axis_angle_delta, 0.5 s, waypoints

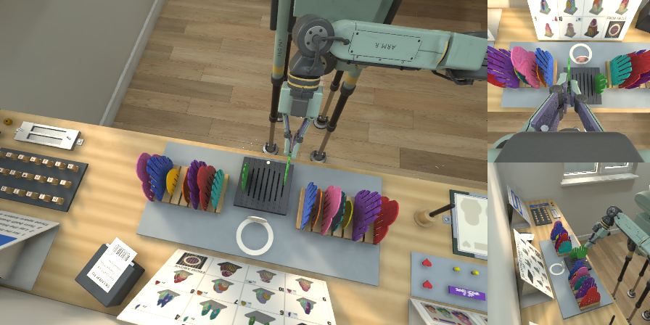R 576 -43 1037, 58 1 -82, 1 -100 0, 2. Camera 870 -55 1650, -36 -14 -92, -22 97 -6

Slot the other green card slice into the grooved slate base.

position: 0.0 0.0 -6.5; rotation: -0.01 -1.00 -0.03 0.1; gripper: 0.0
